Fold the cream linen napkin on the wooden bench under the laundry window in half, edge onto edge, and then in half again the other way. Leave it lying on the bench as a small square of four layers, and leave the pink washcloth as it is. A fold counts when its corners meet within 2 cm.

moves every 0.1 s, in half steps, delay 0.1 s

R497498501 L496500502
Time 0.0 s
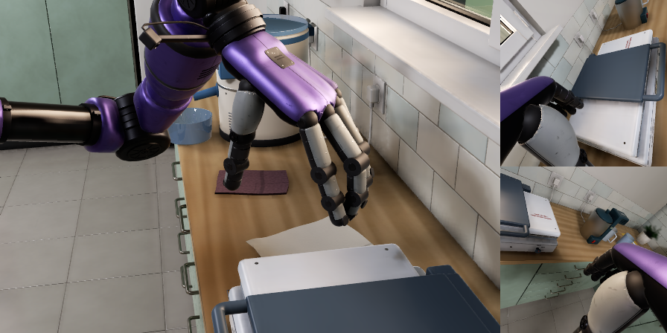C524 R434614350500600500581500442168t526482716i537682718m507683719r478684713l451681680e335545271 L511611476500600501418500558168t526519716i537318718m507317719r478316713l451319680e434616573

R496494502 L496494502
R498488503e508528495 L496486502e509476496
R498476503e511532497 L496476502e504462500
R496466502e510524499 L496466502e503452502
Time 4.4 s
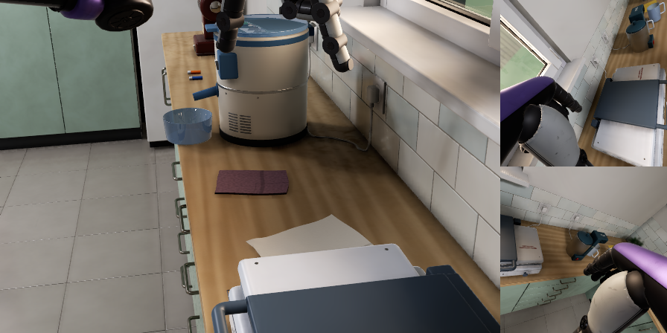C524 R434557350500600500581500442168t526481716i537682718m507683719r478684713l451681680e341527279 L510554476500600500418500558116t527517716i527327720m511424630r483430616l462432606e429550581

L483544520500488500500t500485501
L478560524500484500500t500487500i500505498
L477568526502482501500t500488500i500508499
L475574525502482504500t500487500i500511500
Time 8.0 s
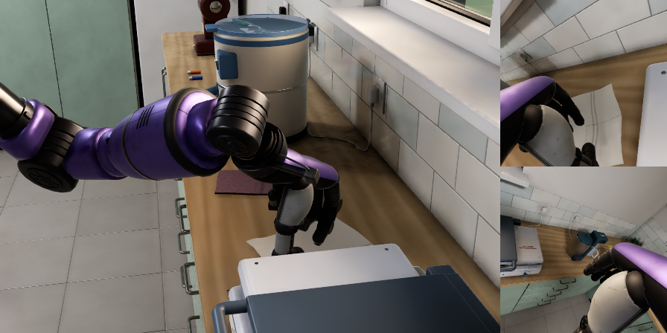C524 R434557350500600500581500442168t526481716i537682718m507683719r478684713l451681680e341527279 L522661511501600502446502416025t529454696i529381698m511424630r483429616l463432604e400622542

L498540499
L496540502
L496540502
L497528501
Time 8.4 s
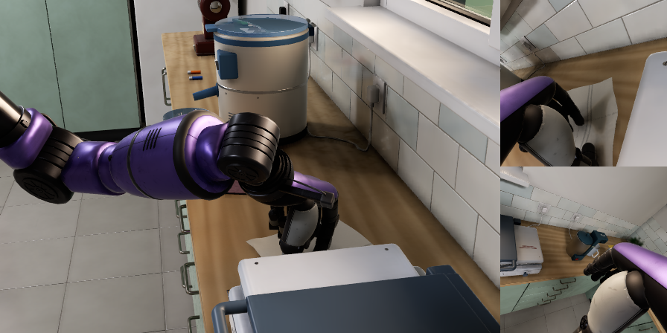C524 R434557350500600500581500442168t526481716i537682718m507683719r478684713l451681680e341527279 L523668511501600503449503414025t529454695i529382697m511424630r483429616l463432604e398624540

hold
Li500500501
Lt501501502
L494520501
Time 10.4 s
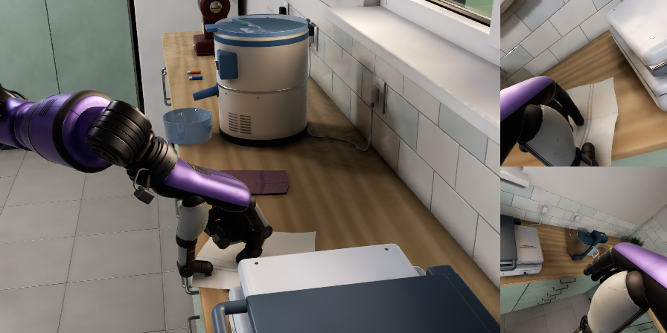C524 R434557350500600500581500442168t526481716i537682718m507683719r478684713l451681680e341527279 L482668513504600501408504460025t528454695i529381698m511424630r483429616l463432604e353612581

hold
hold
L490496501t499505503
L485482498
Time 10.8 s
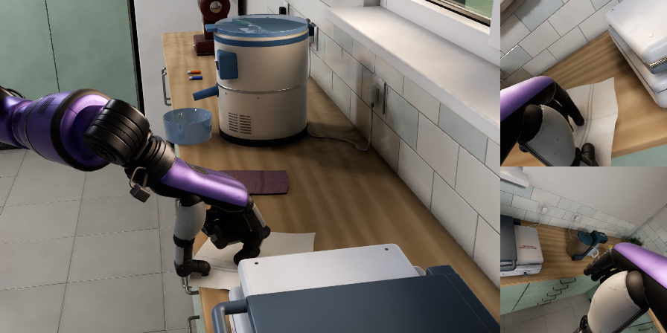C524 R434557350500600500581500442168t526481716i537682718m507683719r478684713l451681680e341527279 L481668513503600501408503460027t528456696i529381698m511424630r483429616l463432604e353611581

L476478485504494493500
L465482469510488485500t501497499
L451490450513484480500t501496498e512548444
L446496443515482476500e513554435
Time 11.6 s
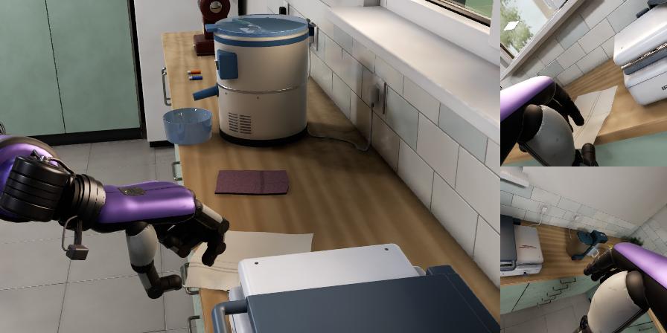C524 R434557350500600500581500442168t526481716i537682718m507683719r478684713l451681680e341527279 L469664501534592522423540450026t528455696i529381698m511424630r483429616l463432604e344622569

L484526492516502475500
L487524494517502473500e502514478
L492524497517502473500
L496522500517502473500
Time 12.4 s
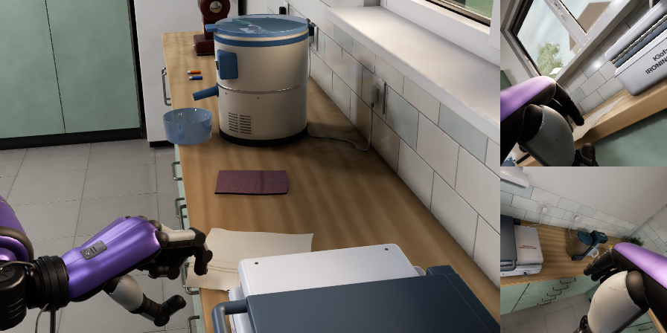C524 R434557350500600500581500442168t526481716i537682718m507683719r478684713l451681680e341527279 L471670502563567539443574464026t528455696i529381698m511424630r483429616l463432604e340625565

L520486517497500505500
L507476507497500505500e527504495
L501468503497500505500e524504496
L500470504e521506492
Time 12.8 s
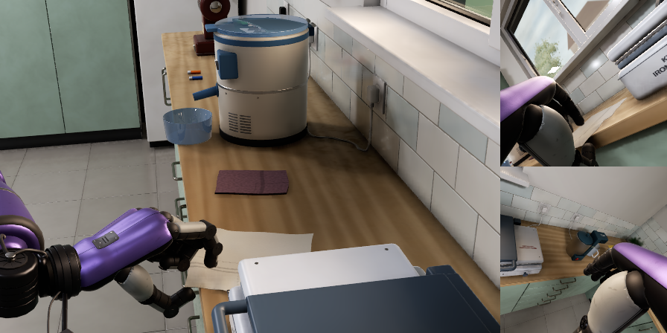C524 R434557350500600500581500442168t526481716i537682718m507683719r478684713l451681680e341527279 L473666503561570538441571463026t528455696i529381698m511424630r483429616l463432604e343623568

L500484504499500502500
hold
hold
L497498501
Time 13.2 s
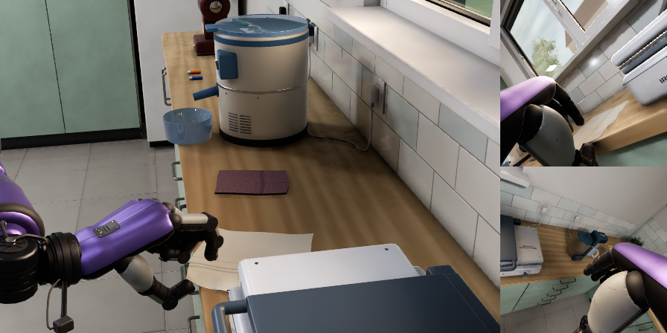C524 R434557350500600500581500442168t526481716i537682718m507683719r478684713l451681680e341527279 L473664503560571537440570462026t528455696i529381698m511424630r483429616l463432604e343622569

hold
hold
L498498503
hold
hold
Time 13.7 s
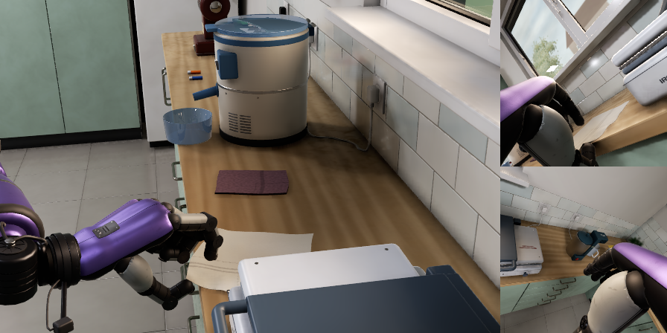C524 R434557350500600500581500442168t526481716i537682718m507683719r478684713l451681680e341527279 L473664503560571537440571463026t528455696i529381698m511424630r483429616l463432604e343622569

hold
Lt501496500i501505500
hold
Li501505500
Lt500498500i500505500
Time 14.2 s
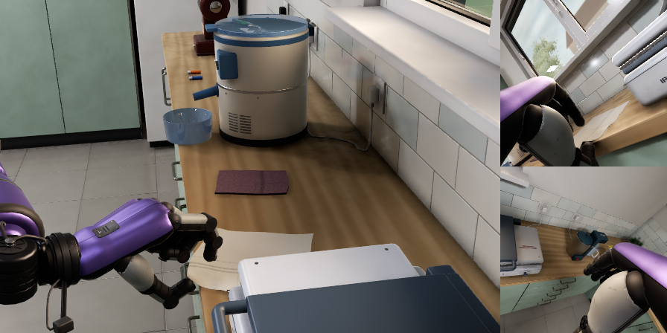C524 R434557350500600500581500442168t526481716i537682718m507683719r478684713l451681680e341527279 L473664504560571537440571463021t529452696i530385698m511424630r483429616l463432604e343622569

Lt500494500i500505500
Li500505500
Li500506500
Lt500497500i500506500
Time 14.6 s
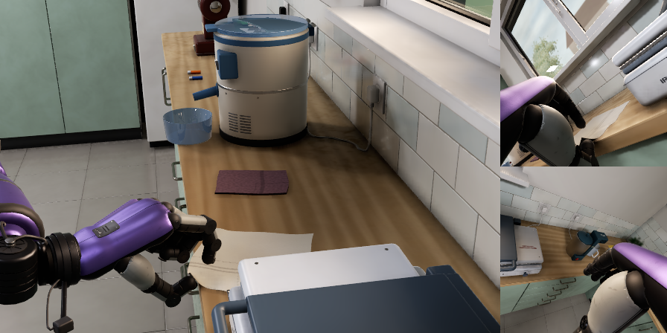C524 R434557350500600500581500442168t526481716i537682718m507683719r478684713l451681680e341527279 L473664504560571537440571463012t529446696i530391698m511424629r483429616l463432604e343622569

Li501506500
Lt500497500i501506500
Lt500497499i501506499
Lt500496499i500506499
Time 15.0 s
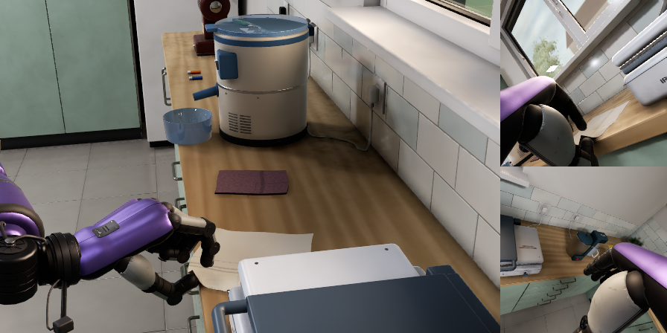C524 R434557350500600500581500442168t526481716i537682718m507683719r478684713l451681680e341527279 L473664504560571537440571463006t529443696i531398699m511424629r483429616l463432604e343622569

Lt500496500i500506500
Lt500497500i500505500
Lt500496500i501506499
Lt500496500i501506499
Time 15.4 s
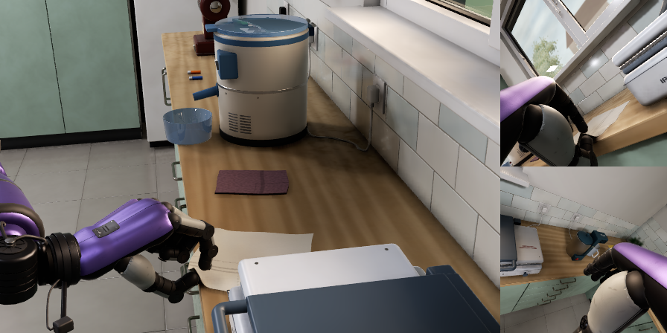C524 R434557350500600500581500442168t526481716i537682718m507683719r478684713l451681680e341527279 L473664504560571537440571463000t529438695i531403699m511424629r483429616l463432604e343622569

Lt500496500i501506499
Lt500496500i500505500
Lt500496500i500504499
Lt500495500
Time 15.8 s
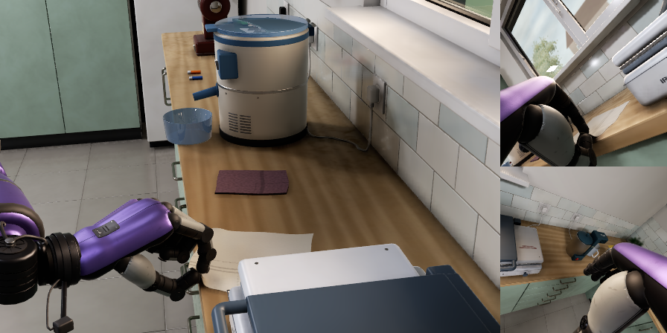C524 R434557350500600500581500442168t526481716i537682718m507683719r478684713l451681680e341527279 L473664504560571537440571463000t529433697i532409699m511424629r483429616l463432604e343622569

Lt500494500
Lt501496498i501504498r500500499
Lt501489495i502512494m500500496r499500495l500499496
Lt503483492i504518490m500501494l501499495
Lt503480491i504520489m500501494r500500495l501499496
Lt502481491m500500494r500499495l501499496
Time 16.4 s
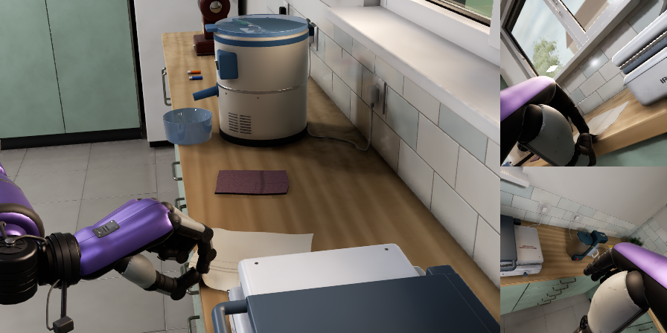C524 R434557350500600500581500442168t526481716i537682718m507683719r478684713l451681680e341527279 L473664503560571537440571463000t530432696i537410698m511425624r483429611l463430600e343622569

L498498503m500500494r500499495l501499496
Lm500500495r500499495l501499496
L497498501m500500495r500499495l500499496
L497498501m500500495r500499495l500499496
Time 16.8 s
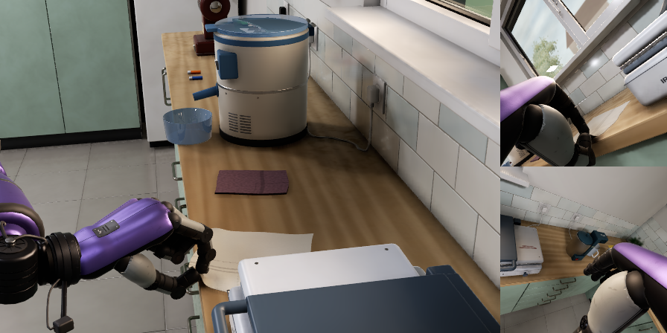C524 R434557350500600500581500442168t526481716i537682718m507683719r478684713l451681680e341527279 L473664504560571537440571463000t528432696i532410698m511425617r483429605l463429595e343622569

Lm500499495r499499495l500499496
L499498502r499498496l500499497
L503494507496498507500m500498497l500499498
L511488512487494518500m500498498r500497498
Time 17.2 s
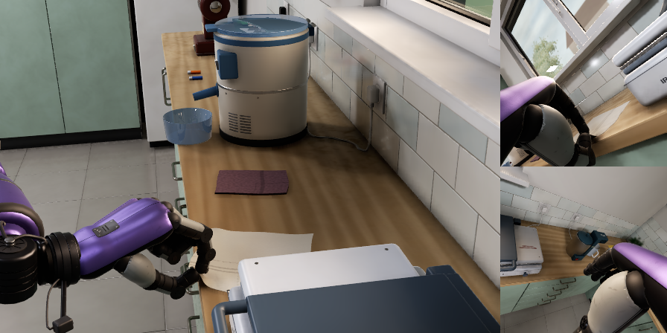C524 R434557350500600500581500442168t526481716i537682718m507683719r478684713l451681680e341527279 L473664504559571537440570462000t528432696i532410698m511424612r482427599l462427590e343622569

L519480519480492528500
L526476523479494529500m500499499e544508487
L530472528479494529500e554504489
L535470534480494528500e561506486
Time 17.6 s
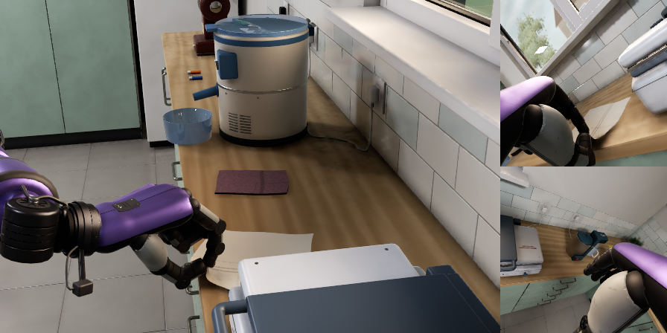C524 R434557350500600500581500442168t526481716i537682718m507683719r478684713l451681680e341527279 L477661507542586528429551451000t528432696i532410698m511421609r483425598l461427589e347622570

L539470536480494528500e564508481
L537474540481494526500e568510479
L534478540481490523500e569510473
L528484541482486522500
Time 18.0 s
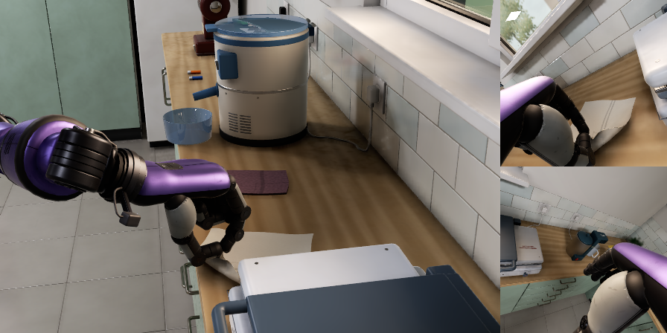C524 R434557350500600500581500442168t526481716i537682718m507683719r478684713l451681680e341527279 L484657514520597515423525442000t528431695i532410698m512421609r483425598l461427589e356621569

L527488540483482520500
L525490539483482520500
L526492542483482520500
L524494544482482522500e580502467
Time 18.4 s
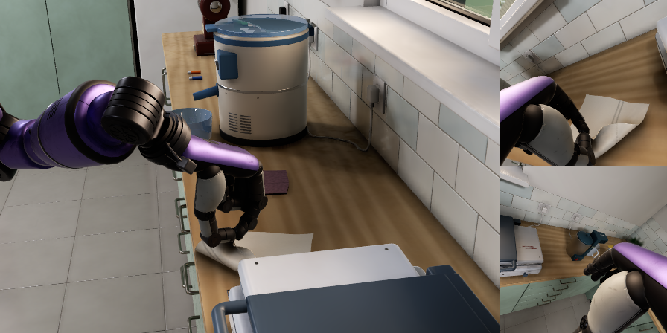C524 R434557350500600500581500442168t526481716i537682718m507683719r478684713l451681680e341527279 L489655521502600500428501431000t528431695i532410698m512421609r483425598l461427589e366624562

L522496544481480519500e576500470
L520496548483476515500e569500470
L514498553485472512500
L510498559486470510500
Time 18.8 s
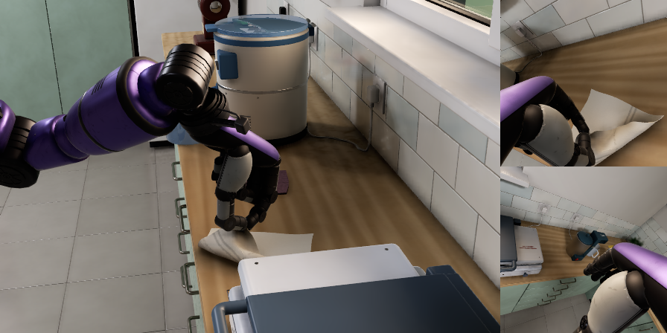C524 R434557350500600500581500442168t526481716i537682718m507683719r478684713l451681680e341527279 L493654530488598482441479422000t528431695i532410698m512421609r483425598l461427589e376625557

L509500560487470509500
L511502561491470506500e545476514
L514504563494468506500e541460540
L518504568493466503500e540462534
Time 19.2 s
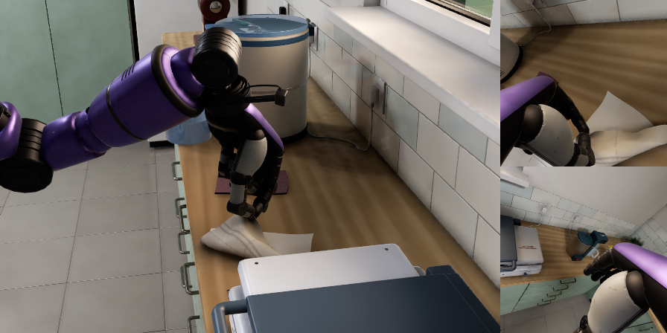C524 R434557350500600500581500442168t526481716i537682718m507683719r478684713l451681680e341527279 L496655541487594468462466414000t528431695i532410698m512421609r483425598l461427589e381621559

L514508561493466503500e534470524
L501512548493468503500e525472525
L485512535496472500500e505478527
L466512524498476499500e486488522
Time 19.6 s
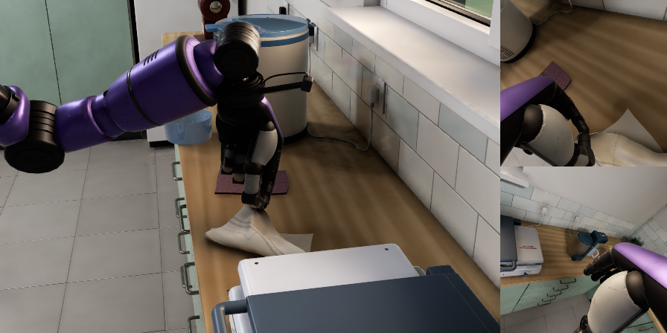C524 R434557350500600500581500442168t526481716i537682718m507683719r478684713l451681680e341527279 L499657552493591459485458410000t527431695i532410698m512421609r483425598l461427589e382617566

L447516514498480499500e470496521
L430520506497482501500e456500522
L438518501497486501500e466500516
L467508500
